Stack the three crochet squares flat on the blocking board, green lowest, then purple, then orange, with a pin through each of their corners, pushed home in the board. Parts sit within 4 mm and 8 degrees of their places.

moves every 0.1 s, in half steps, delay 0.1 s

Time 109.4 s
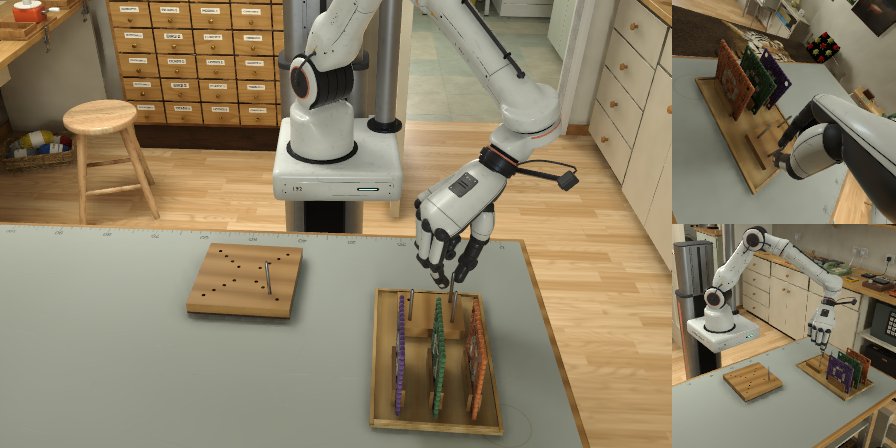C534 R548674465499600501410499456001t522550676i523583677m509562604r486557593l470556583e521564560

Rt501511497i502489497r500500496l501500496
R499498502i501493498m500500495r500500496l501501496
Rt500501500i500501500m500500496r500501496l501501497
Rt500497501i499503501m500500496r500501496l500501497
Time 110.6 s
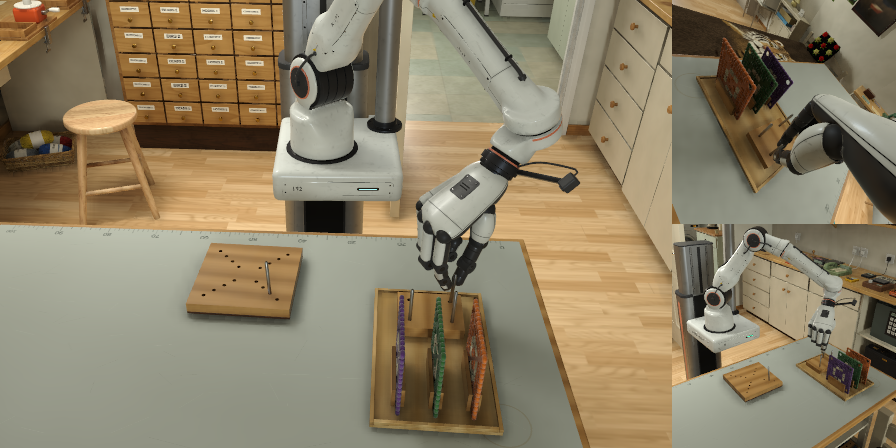C534 R548675466499600500410499456000t521555676i523579677m509562604r486557592l470556583e521564560

Rt501510497i501491498m500500495
Ri501493499m500500496r500501496l501501497
Rt501503500i500498500m500500496r500501496l500501497
Rt502504499i500497499m500500496r500501496l500501497
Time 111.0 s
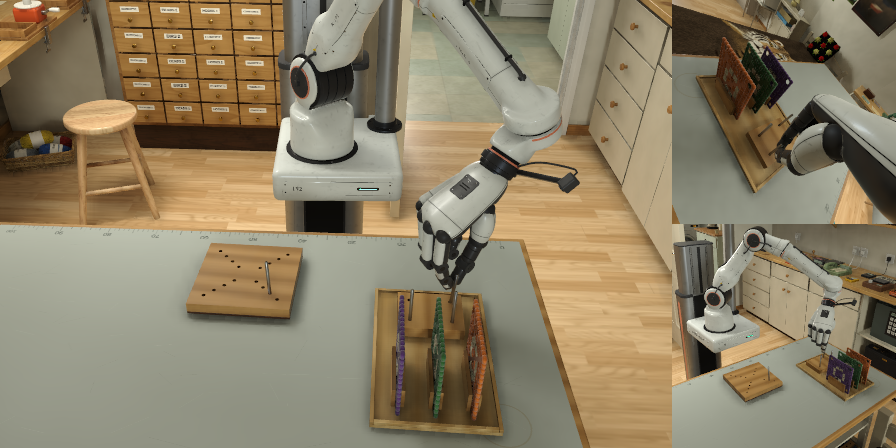C534 R548675466499600500410499456000t521560674i524575676m509562598r486558587l470557578e521564560

Rt501501500i500499500m500500496r500501496l500501497
Rm500500496r500501496l500501497
Rm500501496r499501497
Rr499502498
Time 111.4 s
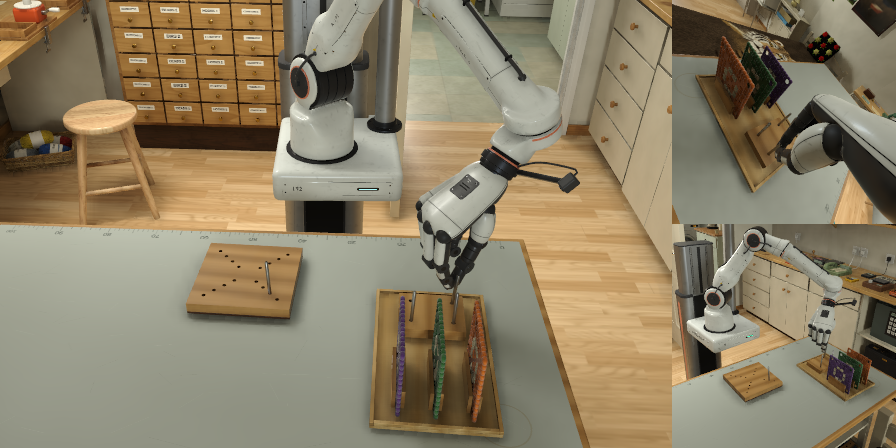C534 R548675466499600500410499456000t521560675i524575677m509563592r486559581l469558574e521564560

hold
Rt501501500i500500499m500500501r500501500
Rt501495501i499505501m500500503r500499505l501498503
Rt501488502i499511502m500498509l501498508
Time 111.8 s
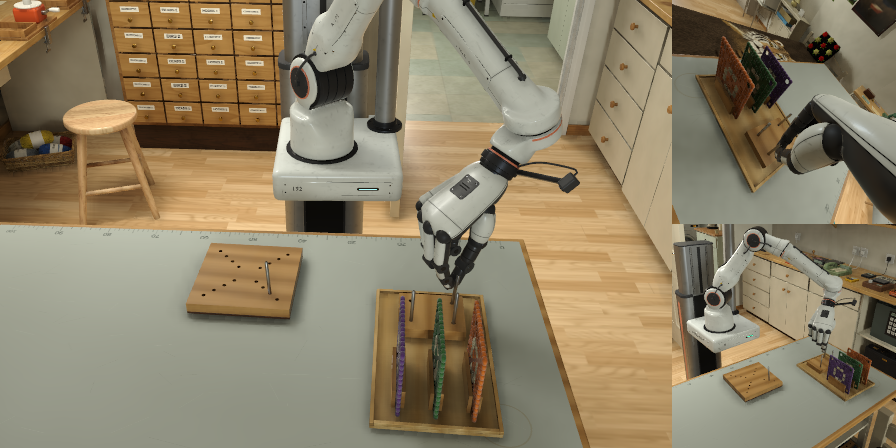C534 R548675466499600500410499456000t521559675i524575676m509563592r486560581l469559574e521564560

Rt500486502i498512502m500499512r500498510l500498506
Rt500491501
Rm500499504r500499506l500500502
Rm499500502l501500502
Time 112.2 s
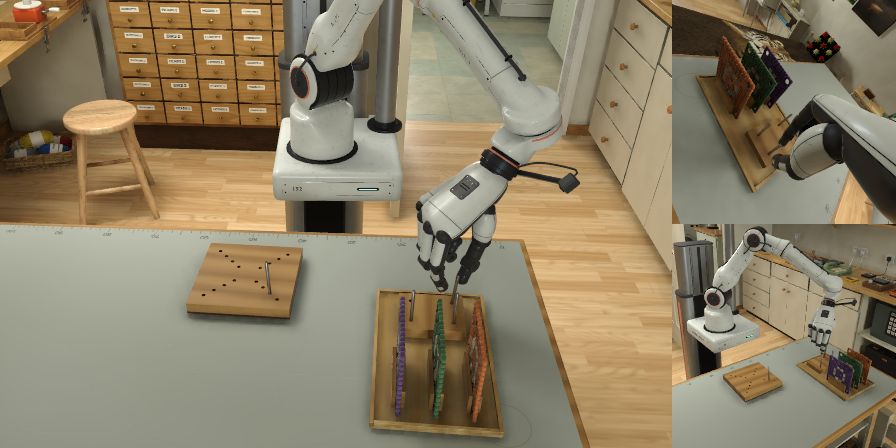C534 R548675466499600500410499456008t521546677i522587678m509562604r486557591l469556580e521564560

Rr500500502l501500502
Rm500500501l500500502
Rl500500502
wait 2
R500498500
R502498496
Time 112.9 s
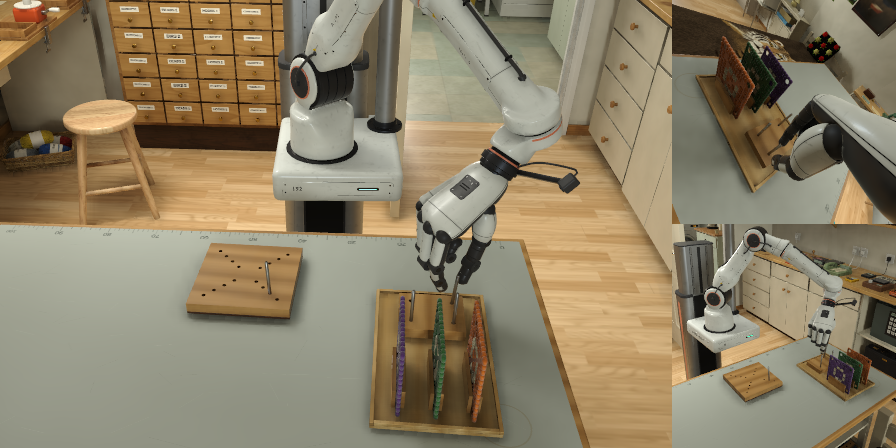C534 R548675466499600500410499456008t521545677i522588678m509562606r486557594l469556584e521564560

hold
hold
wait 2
R501498498
R503498495
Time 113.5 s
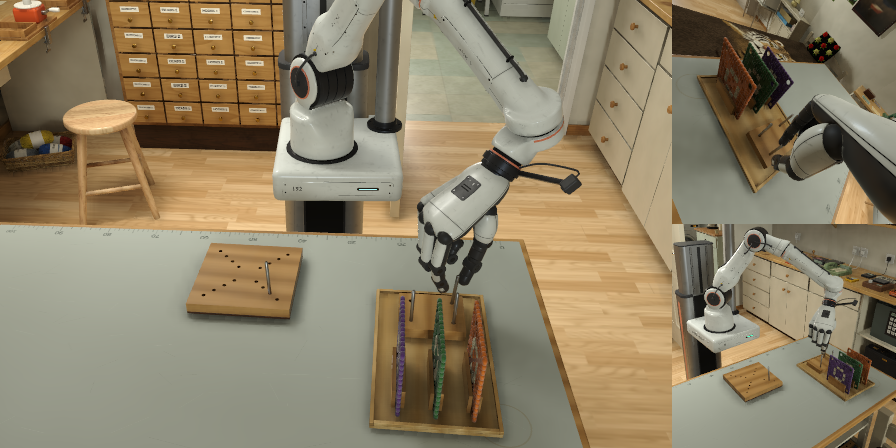C534 R549675465499600500410499456008t521545677i522588678m509562606r486557594l469556584e522565559

R503498495
R502498496
hold
hold
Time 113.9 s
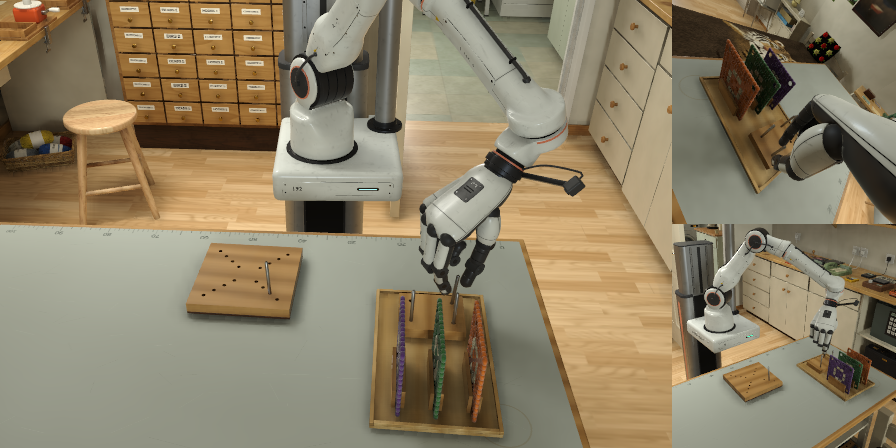C534 R550675464499600501410499456008t521545677i522588678m509562606r486557594l469556584e523566558

hold
Rt500506500i501494500
hold
Rt500506500i501494500
Rt500506500i501494500
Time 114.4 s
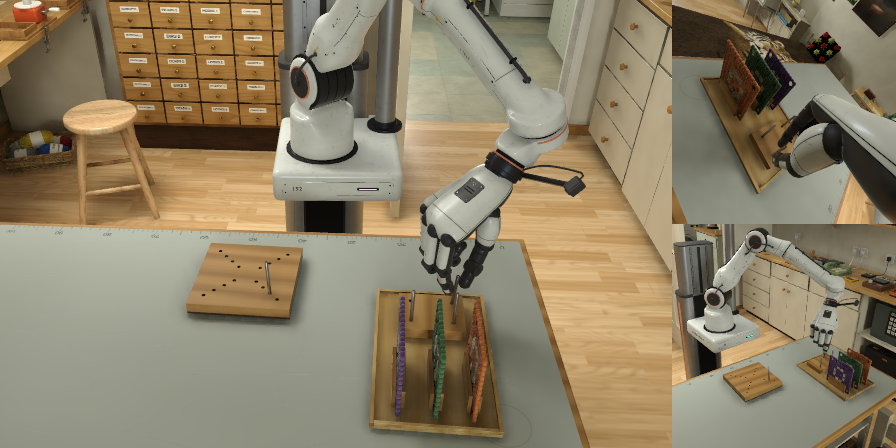C534 R550675463499600500410499456000t521550677i523582678m509562606r486557594l469556584e523566558

Rt500505500i501494500
Rt500506500i501494500
Rt500503499i500497499
R497498501t501506497i501493497m500500497r500500498l501500499
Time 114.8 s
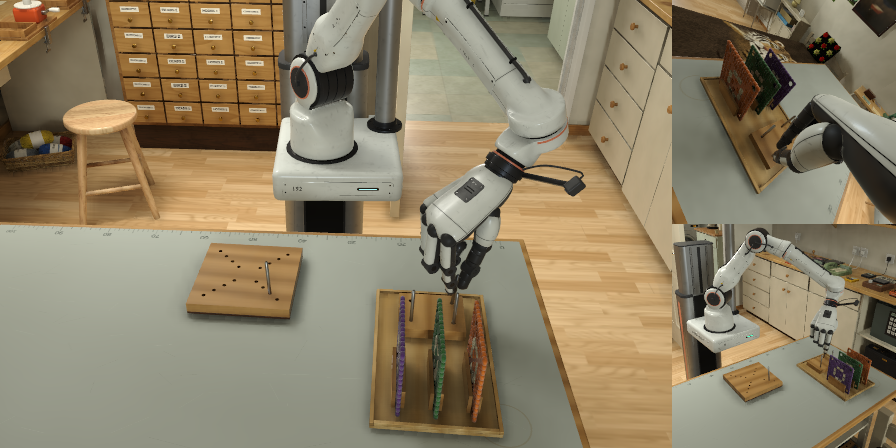C534 R550675463499600500410499456000t521555678i523578680m509562606r486557594l469556584e523566558

Rt501510496i501490496m500499495r500500496l501501496
Rr500500496
Rm500500495r500500496l501501496
Rm500500495r500500496l501501497
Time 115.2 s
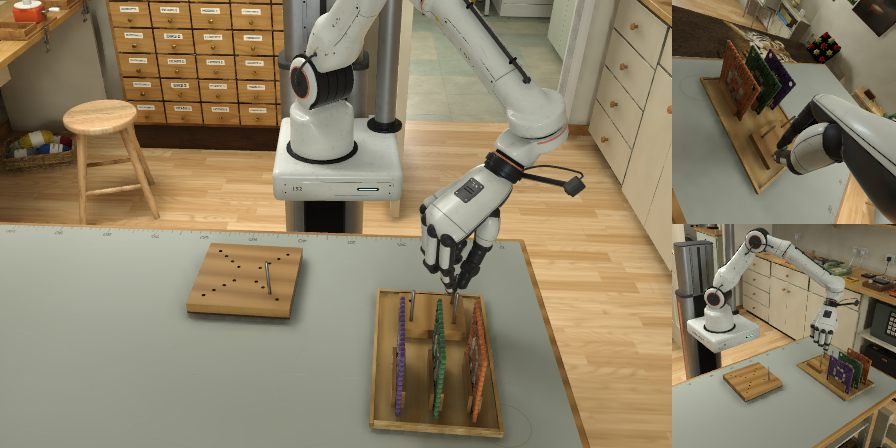C534 R550675463499600500410499456000t521555676i523577678m509561601r486557590l470557580e523566558

Rm500500496r500501496l500501497
Rt501505499i501495499m500500496r500501496l500500497
Rt501504499i500496499m500501497r500501497l500500497
R499498502r500501498l500500499
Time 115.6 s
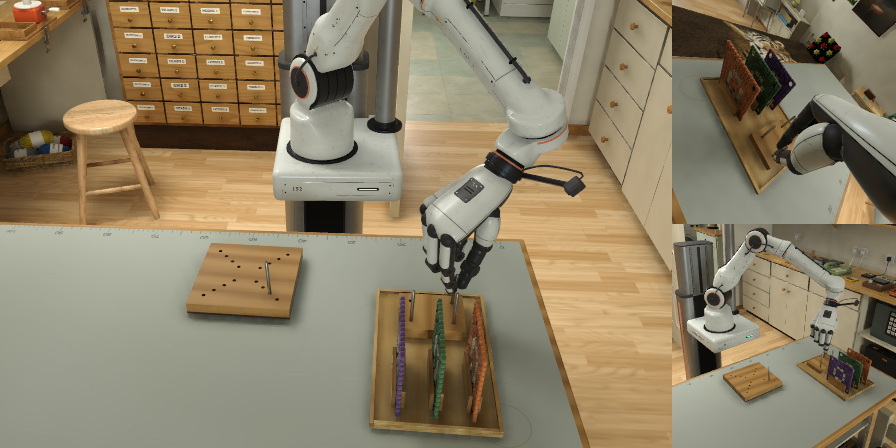C534 R550675463499600500410499456000t521555677i523577679m509561595r486558585l470558576e523566558

Ri501496498m500501501r499501500l500500501
hold
Rt501503499i501498499
Rt500501500i500500501m500499499r501500499l500500499
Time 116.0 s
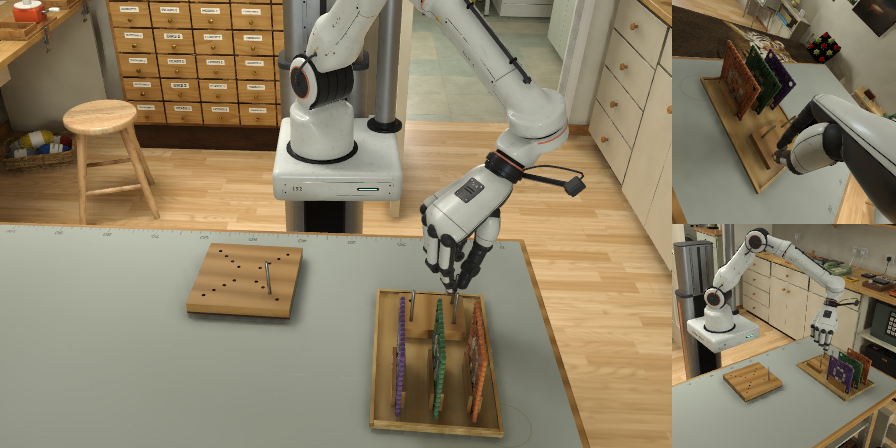C534 R550675463499600500410499456000t521555677i523578678m509563595r485559584l469558576e523566558

Rt500499500i499500500
Rt500498500i499501500
Rt500497500i500502500
Rt500497500i500503500
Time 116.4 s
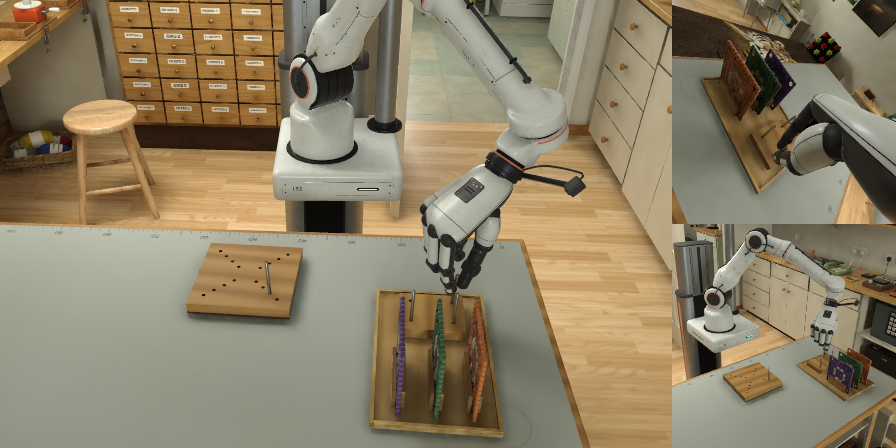C534 R550675463499600500410499456000t521553677i523579679m509562594r486559584l469558575e523566558

Rt500495500i499506500m500500503r500499503l500500502
Rt500497500r499499506l501498504
Rt501498500m500500503r499499506l501498505
Rt501500500i500501500m500500503r500499506l501498504
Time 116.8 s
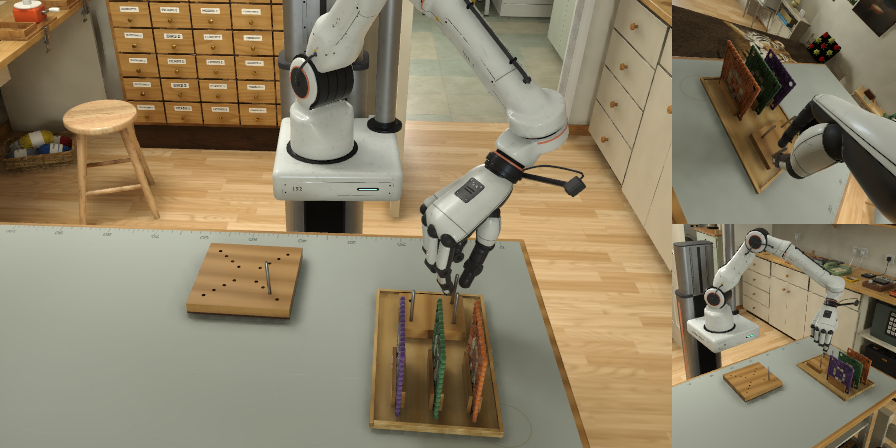C534 R550675463499600500410499456003t521549677i522584679m509562597r486558588l470556579e523566558

Rm500500503r500500503l501499503
Rm500500503r500500503l500500503
R498498504m499500503
R497498505m499500503l500500502
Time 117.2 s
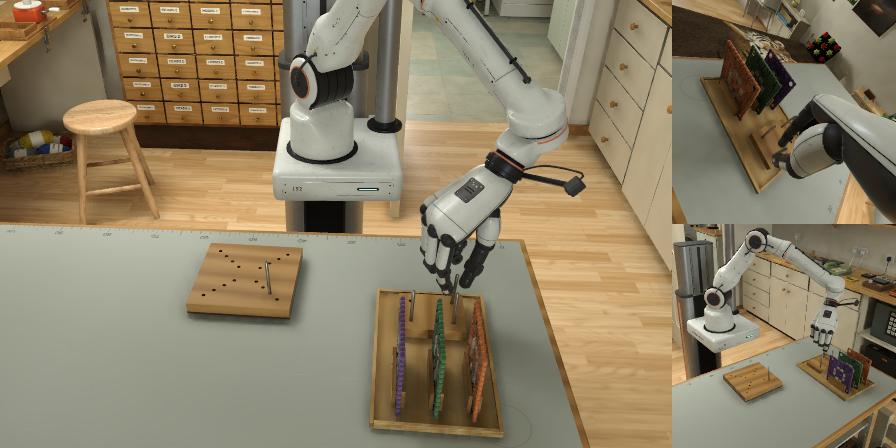C534 R550675463499600500410499456003t521549677i522585679m509562601r486557593l470555583e523566558

R496498507m500500503
Rm500500503
hold
hold
hold
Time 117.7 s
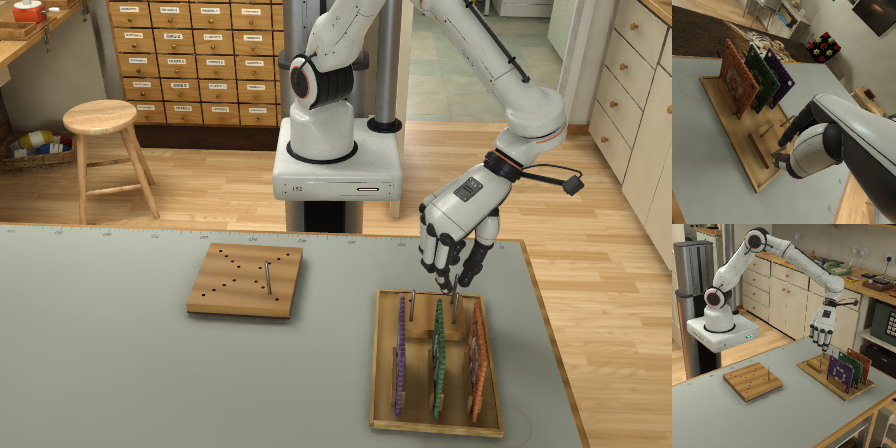C534 R549675464499600500410499456003t521549677i522585679m509562606r486557594l470555585e522565559

hold
hold
hold
hold
hold
R496498503
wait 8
Rt500505500i501493500
hold
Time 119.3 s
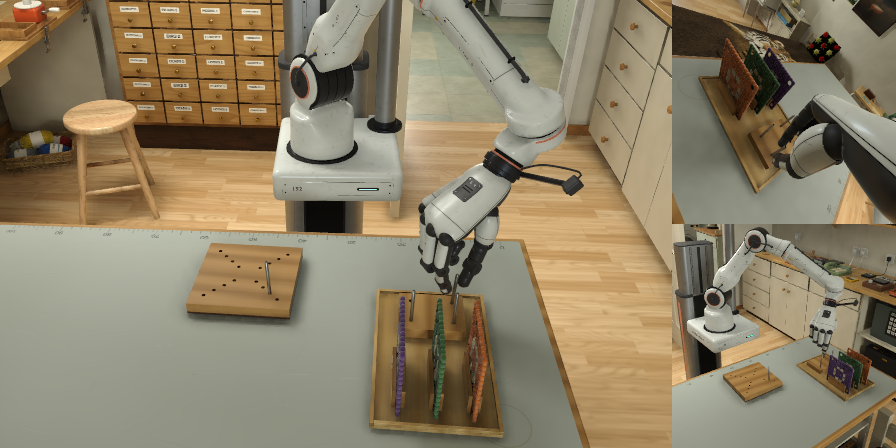C534 R549675464499600500410499456003t521549677i522584679m509562606r486557594l470555585e522565559

Rt500505500i501492499
Rt500505500i501494499
Rt500502499i500497499
R498498504t501506498i501494498m500500498r500500498l500501498
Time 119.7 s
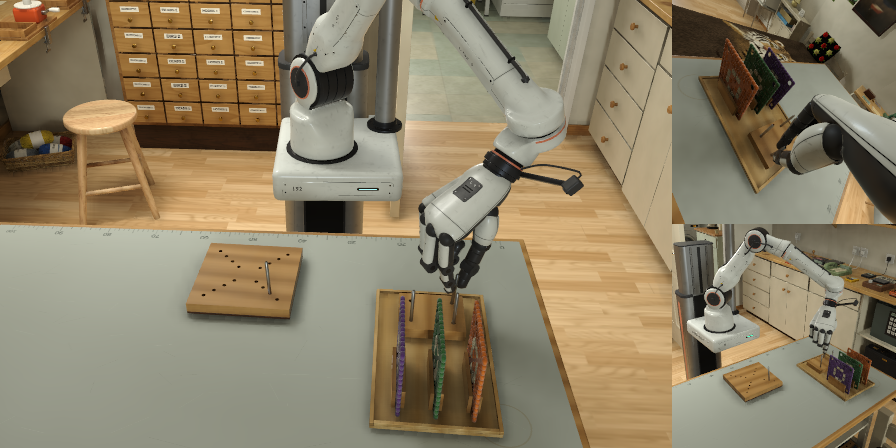C534 R549675464499600500410499456000t521553677i523577679m509562606r486557594l470555585e522565559

Rt501509496i501490496m500499495r500500496l501500496
Rt501509497r500500496l501501496
Rt501509497m500500495r500500496l501501496
Rm500500495r500500496l501501496
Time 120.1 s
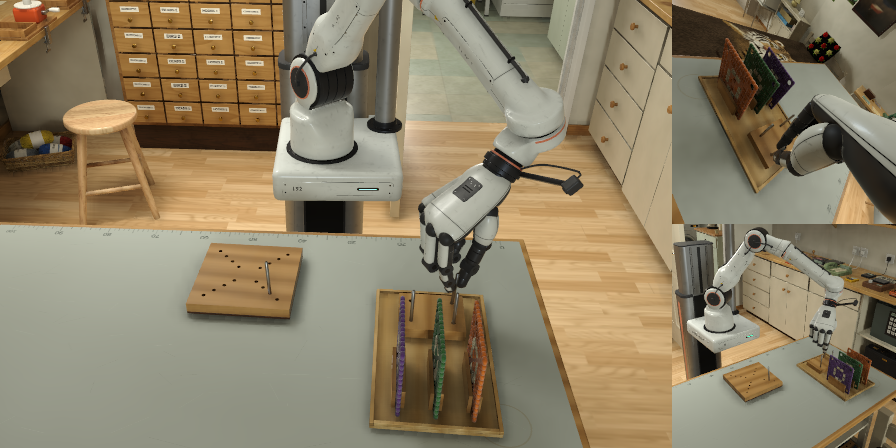C534 R549675464499600500410499456000t521554676i523576678m509561601r486557590l470556580e522565559

Rm500500496r500501496
Rm500500496r500501496l500501497
Rm500500496r500501496l500501497
R499496502m500500496r500501496l500501497
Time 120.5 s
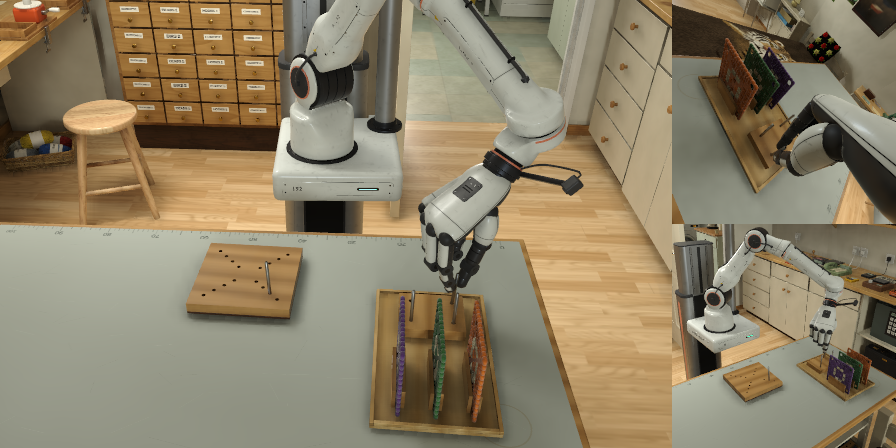C534 R549675464499600500410499456000t521554676i523576678m509561595r486558584l470557576e522565559

R499492502m500501496l500501497
R499488502i501491498r499502498l499501498
R497488501m500502497r499502498l499501499
R497488501
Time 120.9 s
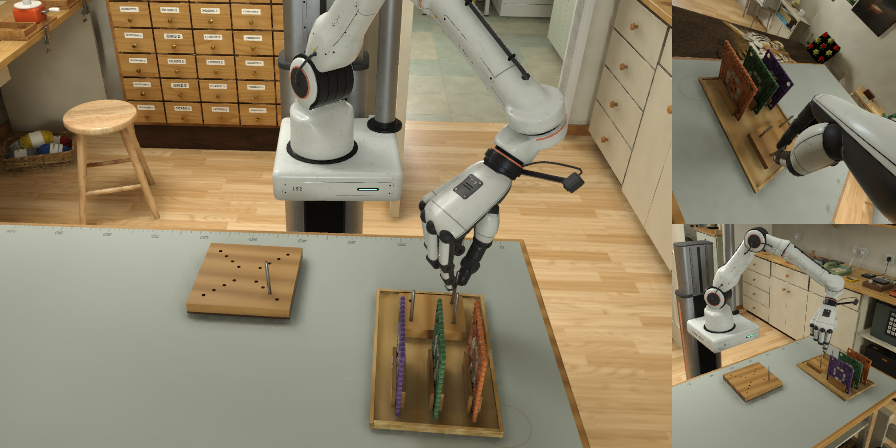C534 R549673464499600500410499456000t521554676i523576679m509563590r486559581l469559573e522565559

R499488502
R499490502
R499492502
hold
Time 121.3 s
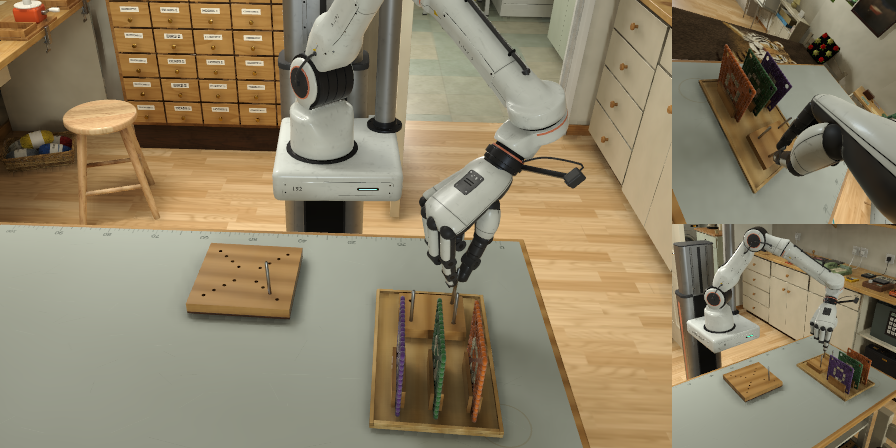C534 R549672464499600500410499456000t521554676i523576679m509564589r486560580l468559572e522565560

R498496504
hold
hold
hold
R500482500
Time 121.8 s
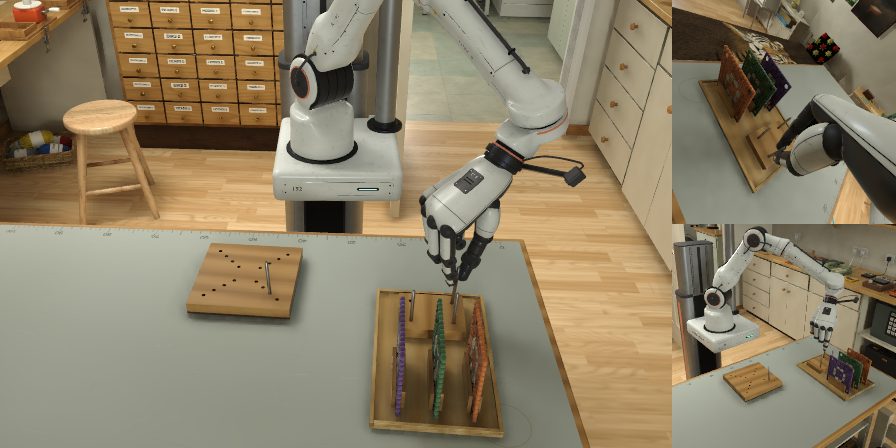C534 R549671464499600500410499456000t521554676i523576679m509564589r486560580l468559572e522564560

R500462500
R491446504
R477440506
R459450508
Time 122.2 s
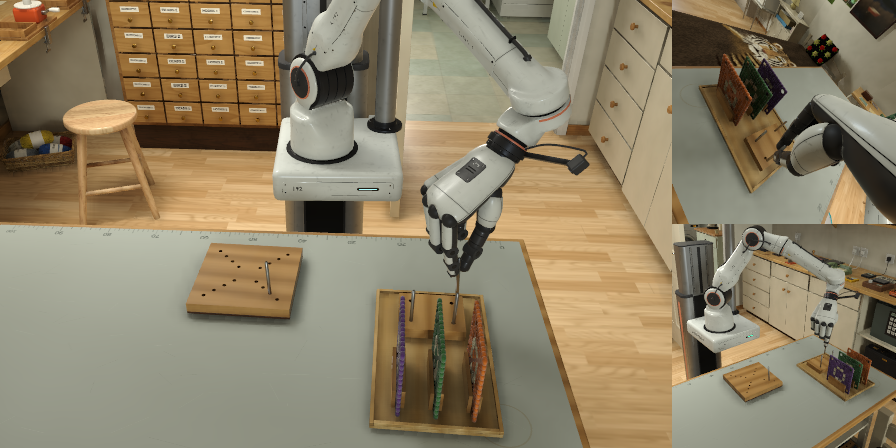C534 R549664464499600500410499456000t521554676i523576679m509564589r486560580l468559572e520563562

R445460509
R434470512
R426476515
R424480514
